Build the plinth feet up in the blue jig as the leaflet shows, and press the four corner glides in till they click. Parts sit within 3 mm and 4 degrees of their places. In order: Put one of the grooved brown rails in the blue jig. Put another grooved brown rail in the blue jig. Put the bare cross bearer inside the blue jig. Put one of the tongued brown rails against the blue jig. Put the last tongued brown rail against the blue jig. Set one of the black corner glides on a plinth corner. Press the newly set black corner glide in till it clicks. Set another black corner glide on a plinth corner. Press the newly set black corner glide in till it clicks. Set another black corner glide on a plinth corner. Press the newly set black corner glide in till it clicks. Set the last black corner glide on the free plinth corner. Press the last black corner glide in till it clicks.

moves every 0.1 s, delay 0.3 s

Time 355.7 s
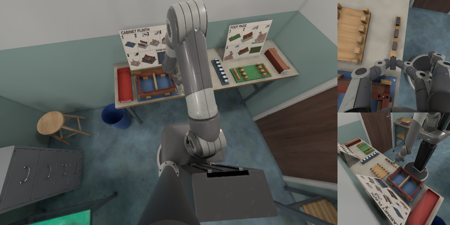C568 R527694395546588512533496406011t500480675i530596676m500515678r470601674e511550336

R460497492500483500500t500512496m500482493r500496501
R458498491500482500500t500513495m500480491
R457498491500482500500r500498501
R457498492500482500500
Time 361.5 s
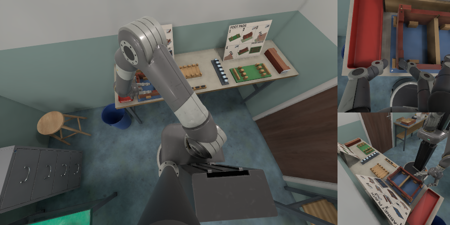C568 R429696375498587548599494515029t500473676i530625657m500526679r470625657e482554320

R536489507502513499500m500498498
R544498508503517498500
R546501508504518497500
R547501508504518497500
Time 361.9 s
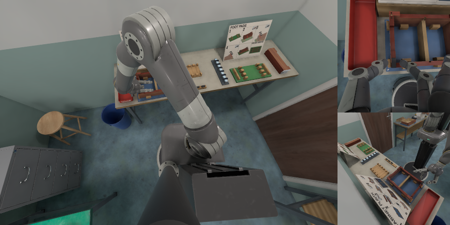C568 R439688377504587550600494502029t500473676i530625657m500525679r470625657e487547317

R548502509503519497500
R548502509503519497500
R548502509504518496500
R548502509504518496500
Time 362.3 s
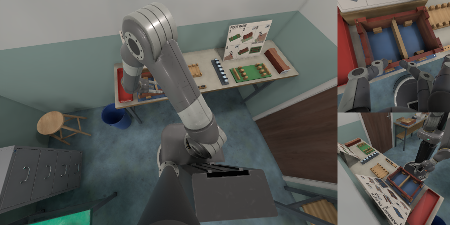C568 R459689381521584551596491474029t500473676i530625657m500525678r470625657e488546317

R548502509503519497500
R548502510503519497500
R547502510504518497500
R547501510504518497500
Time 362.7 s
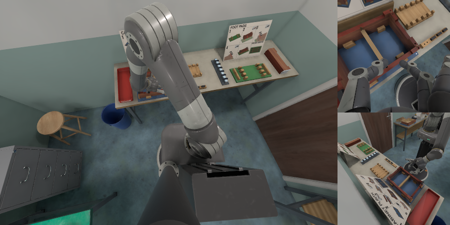C568 R484690386541579545583489445029t500473676i530625657m500525678r470625657e488548319

R548502510503518497500
R548502510503518497500
R547502509504518497500
R547501509504518497500
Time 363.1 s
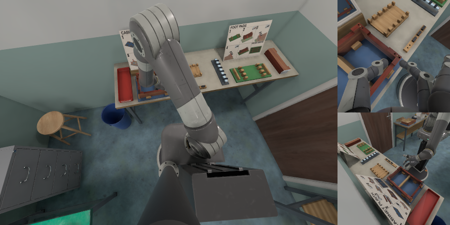C568 R502691390554576537566490426029t500473676i530625657m500525678r470625657e490550324

R548501510504518498500
R548502510503518497500
R546502510503518497500
R542503509503518498500
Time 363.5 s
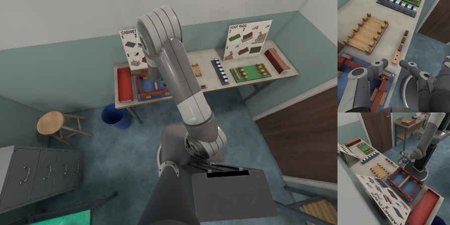C568 R524692394565572525543492410029t500473676i530625657m500525678r470625657e493555331

R535507508503514498500
R526514506502510498500
R516527503501505499500
R509537501
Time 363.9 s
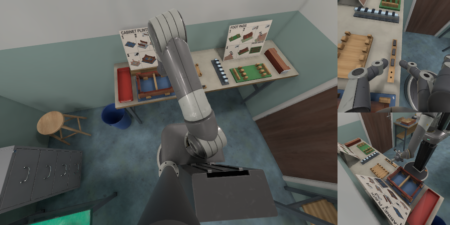C568 R544694399572568509516496401029t500473676i530625657m500525678r470625657e498561339

R504534500
R500524500
R499512500
hold
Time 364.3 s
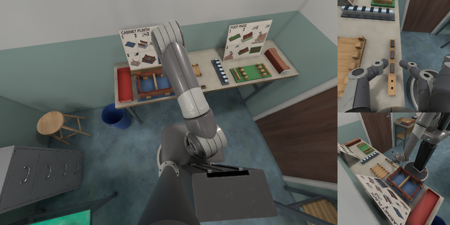C568 R548707399573568507513496401029t500473675i530625657m500525678r470625657e497573346

hold
hold
R500510499
R500519499
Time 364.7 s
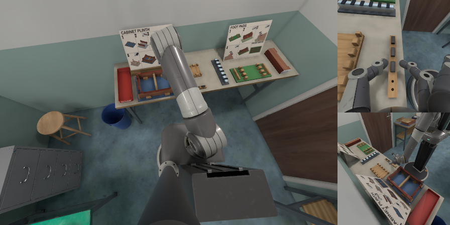C568 R548710399573568507514496401029t500473675i530625657m500525678r470625657e496575347

R500520500
R500516501t500503500m500496500
R500509500t500504500m500495500
R500503500t500504500m500495500
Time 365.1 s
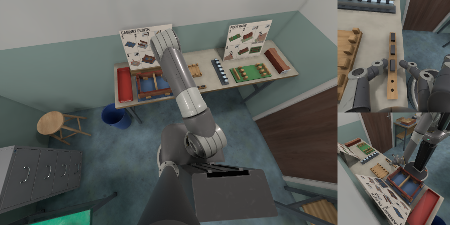C568 R548716399573568507514496401029t500473675i530625657m500525678r470625657e495581349

Rt500504500m500495500
Rt500504500m500495500
R500500500t500504500m500495500
Rt500504501m500495500
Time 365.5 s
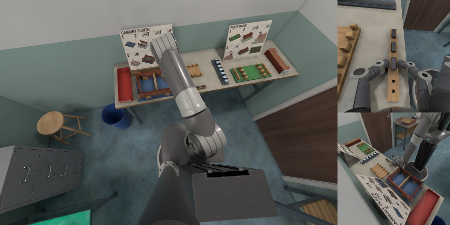C568 R548719399573568507514496401019t500477675i530625657m500520678r470625657e495583350

R500499500t500499500m500498499
R500494500500501500500t500505498i500497502m500491496r500498501
R500490499t500510495i500494505m500483492r500494505
R500488499t500510496i500493506m500486494r500493506
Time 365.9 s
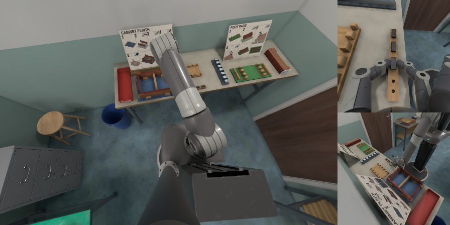C568 R548718399573568507514496401014t500479676i530624657m500516678r470624657e495583350

R500489500t500505498i500492506m500492497r500492506
R500493500i500492506r500492506
Ri500492506r500492506
Ri500492505r500492505
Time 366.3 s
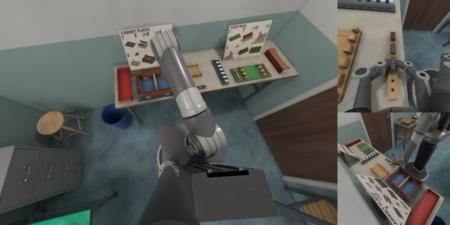C568 R547714399573568507513496401011t500480675i530615664m500515677r470615665e496579348

Ri500492505r500492505
R500498500500499500500i500492505r500492505
R498488499500497500500i500492505r500492504
R496476498501494500500
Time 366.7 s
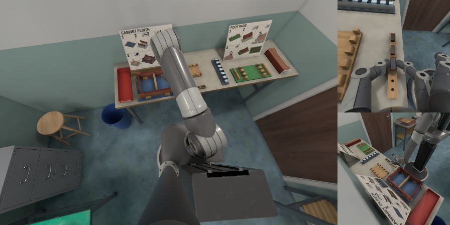C568 R547713399573568507513496401011t500480675i530606671m500515677r470606671e496578348

R491463497501490501500
R487457498500487501500i500499500r500495502
R480464500500487501500t500506498m500491497
R472478503500486500500t500507498i500499500m500489496
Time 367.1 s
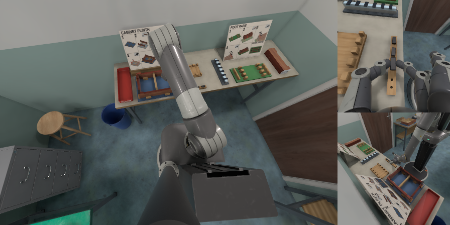C568 R545704398572568515523497403011t500480675i530599675m500515677r470599674e495568342

R463489507500485500500t500506498i500497501m500491497
R456496509500484500500t500505498i500496501m500492497
R452497510500483499500t500506498i500497501m500491497
R451498510500483499500t500505498m500492497
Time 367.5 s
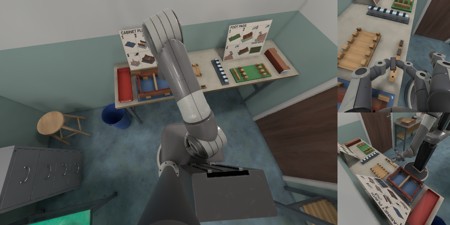C568 R530692400565569532546498411011t500480675i530597676m500515678r470595676e493557332

R451498510500483500500t500506498m500490496
R452498510500483501500t500508497m500488495
R451498510500483501500t500509497m500485494
R451499510500483500500t500511496m500484493
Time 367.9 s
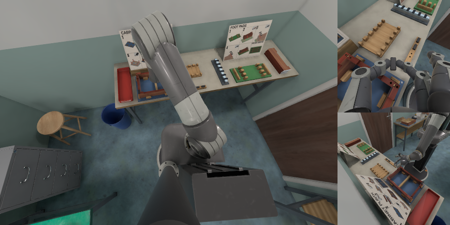C568 R511691404556569546565497424011t500480675i530595676m500515678r470595676e486556327

R451498510501483500500t500512495m500482492
R451498510501483500500t500513495m500481492
R451498510500482501500m500480491
R451498511500482501500
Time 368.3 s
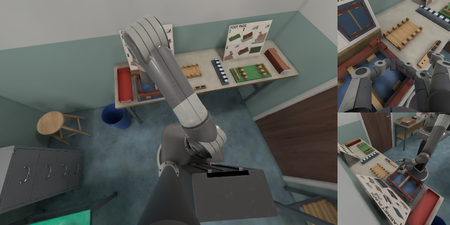C568 R489691408543569559582497444010t500481675i530594676m500515677r470595676e482557324

R451498511500483501500
R450499511500483501500
R451499511500483500500
R452498512500483500500
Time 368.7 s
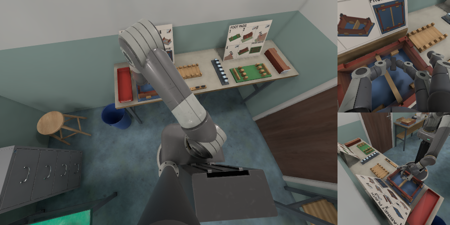C568 R467690413526569568594497467010t500481675i530594676m500515677r470595676e479558322

R452497512500482501500
R453498511500482501500
R459499510500483501500
R465500509500485501500
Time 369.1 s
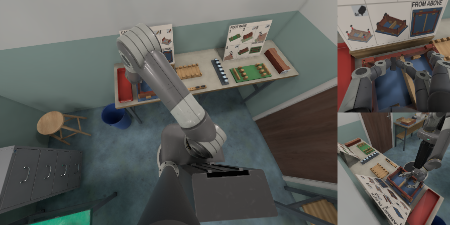C568 R445689418508569572600496493010t500481675i530594676m500515677r470595676e477561324

R474507507500490501500
R483514505500495501500
R491518503
R497517500t500511496m500482493
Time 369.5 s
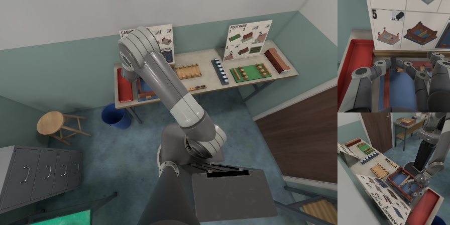C568 R429690421493569572599496514010t500481675i530594676m500515677r470595676e476565326

R500510500t500510497m500484494
Rt500506498i500499501m500491497r500499501
Rt500505498i500499500m500492497
hold
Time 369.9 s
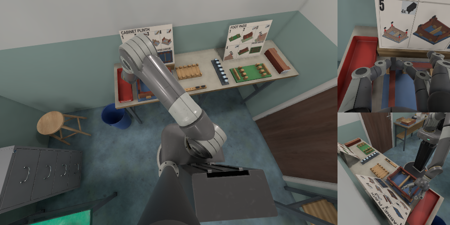C568 R427697422491569572599497515010t500481675i530594676m500515678r470595676e474571328

hold
R500501500i500501500r500500499
R500502500501500500500
R501504499
R501505499
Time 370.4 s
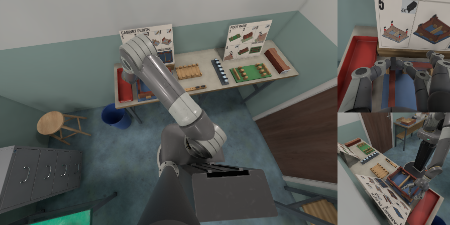C568 R427697422491569572599497515011t500481675i530594676m500515678r470594677e474571329

R500506500
R500506500
R500504500
hold
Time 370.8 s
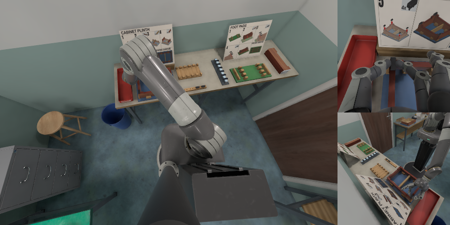C568 R427699422491568572599497515011t500481675i530594676m500515678r470594676e473572329

hold
R500502500t500504499m500493498
R500503500t500501499m500498499
Rt500499500m500501500
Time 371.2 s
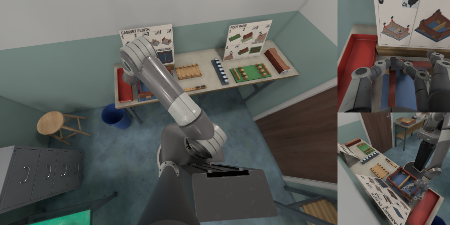C568 R427700422491568572599497515011t500481675i530594676m500515678r470594676e473573330

R501500500t500498500m500502500
R501496500t500497500m500504500
R501492500t500496500m500505500
R499488500t500494500i500515492m500507500r500514493
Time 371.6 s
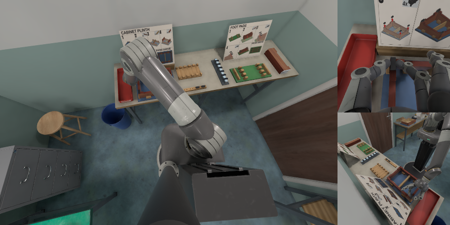C568 R427701422491568572599497515015t500478675i530594676m500517678r470594676e473574330

R495488499t500496500i500517491m500506500r500517491
R486493497i500517490r500521488
R480499496i500516489r500514491
R485505497i500513490r500512491
